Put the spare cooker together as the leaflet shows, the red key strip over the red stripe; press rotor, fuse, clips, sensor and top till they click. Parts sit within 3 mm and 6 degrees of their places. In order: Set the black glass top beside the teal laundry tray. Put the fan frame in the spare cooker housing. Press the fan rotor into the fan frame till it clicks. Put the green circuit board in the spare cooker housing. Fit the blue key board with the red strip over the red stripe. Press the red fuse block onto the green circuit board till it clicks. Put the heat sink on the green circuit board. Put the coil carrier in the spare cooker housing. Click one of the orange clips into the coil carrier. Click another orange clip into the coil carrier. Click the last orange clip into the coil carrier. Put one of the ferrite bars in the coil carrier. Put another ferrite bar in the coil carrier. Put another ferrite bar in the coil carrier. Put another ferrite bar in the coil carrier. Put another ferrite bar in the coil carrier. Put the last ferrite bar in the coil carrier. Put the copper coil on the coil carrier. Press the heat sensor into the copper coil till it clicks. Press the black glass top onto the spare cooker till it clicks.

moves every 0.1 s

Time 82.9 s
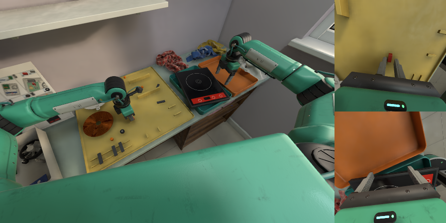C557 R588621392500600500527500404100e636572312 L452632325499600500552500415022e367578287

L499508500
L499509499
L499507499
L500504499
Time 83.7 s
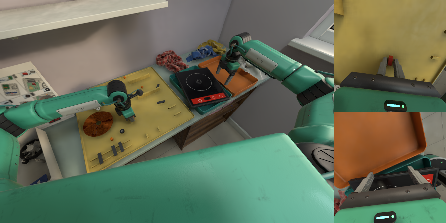C557 R588621392500600500527500404100e636572312 L452636325499600500552500415011e367580287

hold
hold
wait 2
L500491499
L500482499
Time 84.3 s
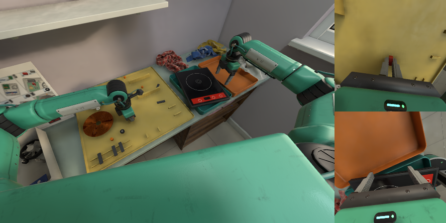C557 R588621392500600500527500404100e636572312 L452636325499600500552500415010e367579287

L499475498
L495471496
L483473492
L470480486500499500500
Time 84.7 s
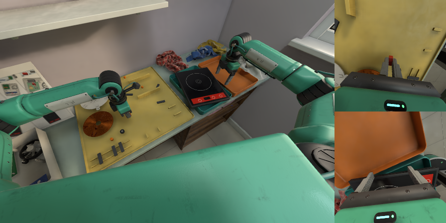C557 R588621392500600500527500404100e635572312 L450624324499600500552501415010e364574285

L456487479500498500500
L446491474500497500500e464486448
L442495472500497500500e464485439
L441497472499497500500
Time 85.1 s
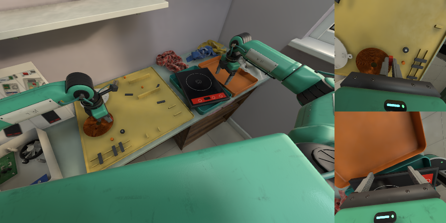C557 R588621392500600500527500404100e636572312 L427619314499600501555501417010e349568263

L441497472499497500500
L442497472500497500500
L442496472500497501500
L441496471500497501500
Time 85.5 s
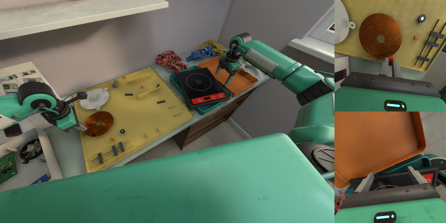C557 R588621393500600500527500404100e636572312 L402618302500600500559500419010e340562232

L441496472500497500500
L443497473500497500500
L442497472500496501500
L441497472500496501500
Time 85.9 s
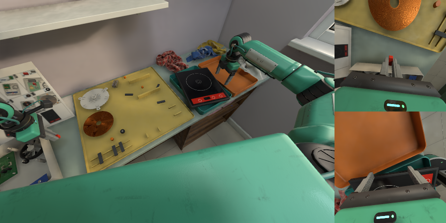C557 R588621393500600500527500404100e636572313 L376617290499600500563501422010e341554204

L442497473500497500500e511487457
L443496473500497500500e512490462
L442495472500497500500e512493467
L442496472499497501500
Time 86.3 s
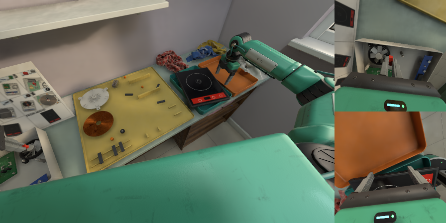C557 R588621393500600500527500404100e636572313 L351615278500600500566500425010e347548185

L446497474500497501500
L452501477500497501500
L461506481
L469512485
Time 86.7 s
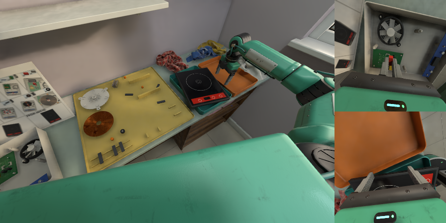C557 R588621393500600500527500404100e636572313 L329617268500600500569500428010e350546179

L482520491e499502502
L493526496e497503506
L499525499e497504505
L501520499
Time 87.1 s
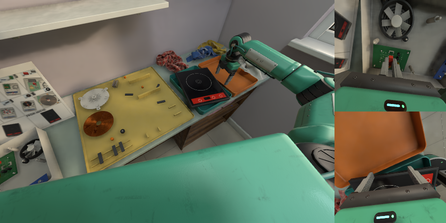C557 R588621393500600500527500404100e636572313 L324627266499600500569500428010e349547180

L501512499
L501506499
L501502499
L501501499
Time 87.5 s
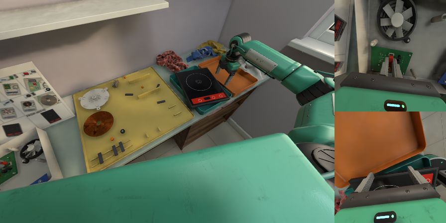C557 R588621393500600500527500404100e636572313 L324631266499600500569501428010e349547180

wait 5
L501499500
hold
L501499499
hold
L501499499
hold
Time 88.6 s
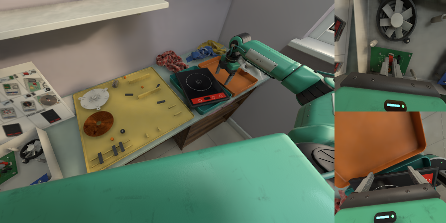C557 R588621393500600500527500404100e636572313 L325631266499600500569501428010e349547180

L501501499
L500503499
L500503499
L500503499
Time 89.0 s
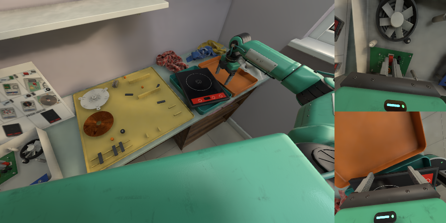C557 R588621393500600500527500404100e636572313 L325633266499600500569501428010e349547181

L501503499
L501502499
L501502500
L500502500
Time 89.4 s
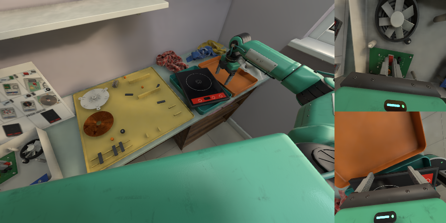C557 R588621393500600500527500404100e636572313 L325634266499600500569501428010e349547181

L500503499
L500503499
L501504499
L501505499
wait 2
L500504499
L500502499500500499514
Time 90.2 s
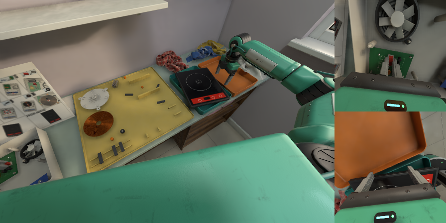C557 R588621393500600500527500404100e635572313 L324634266499600500569501428010e348547182

L500502499500500499507
hold
hold
L501497499501500501500
